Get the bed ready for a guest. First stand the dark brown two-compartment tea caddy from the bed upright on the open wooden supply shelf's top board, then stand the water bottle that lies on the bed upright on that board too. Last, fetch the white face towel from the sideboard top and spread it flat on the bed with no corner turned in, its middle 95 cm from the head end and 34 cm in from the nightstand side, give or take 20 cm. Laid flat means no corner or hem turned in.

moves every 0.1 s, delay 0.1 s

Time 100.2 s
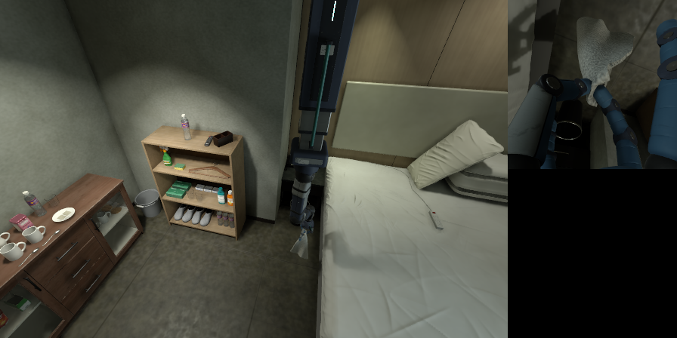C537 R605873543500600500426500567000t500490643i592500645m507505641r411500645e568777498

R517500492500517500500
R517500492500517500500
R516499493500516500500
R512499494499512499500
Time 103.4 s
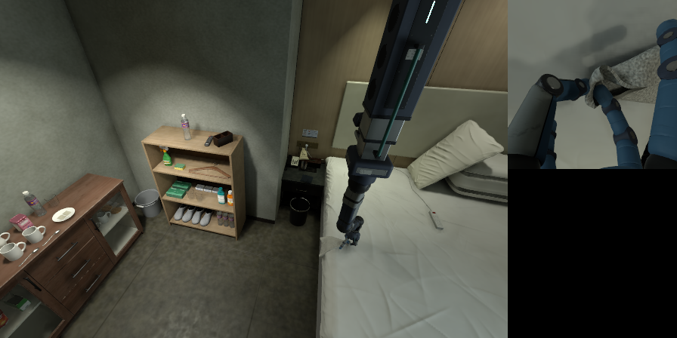C537 R690873515500600500454500589000t500491643i592500645m507505641r411500645e649777476

B491430500
B492431500
B492432501
B492434501
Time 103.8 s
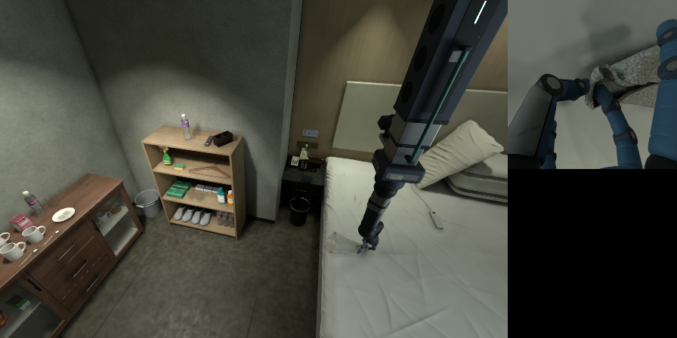C537 R720873506500600500454500589000t500491643i592500645m507505641r411500645e679777467

B493438500
B493442500
B493445500
B494450500
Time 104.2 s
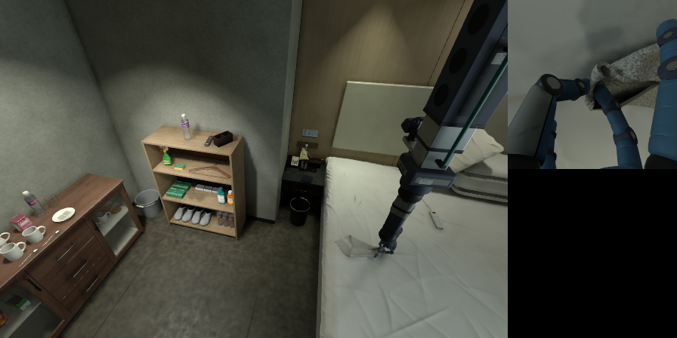C537 R745873498500600500454500589000t500491643i592500645m507505641r411500645e704777459

B495455500
B496461500
B496467500
B497473500
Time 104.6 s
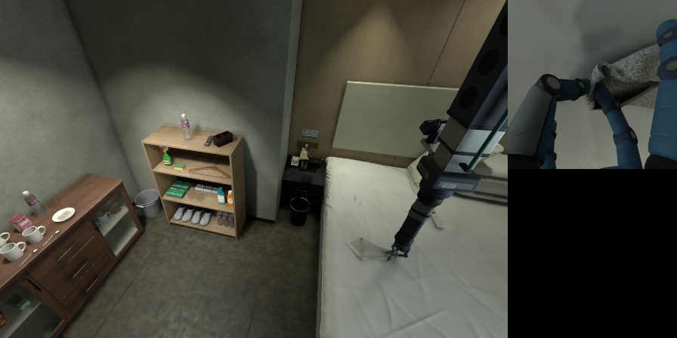C537 R764873492500600500454500589000t500491643i592500645m507505641r411500645e721777454

B497479500
B498485500
B499492500
hold
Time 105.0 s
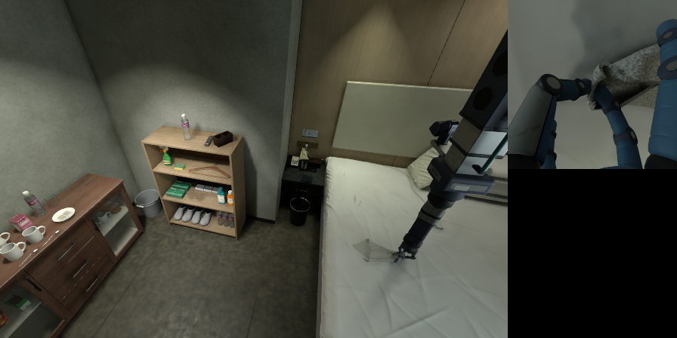C537 R772873489500600500454500589000t500491643i592500645m507505641r411500645e728777452

hold
hold
hold
hold
Rt500516489i502500498m493480485r496500499
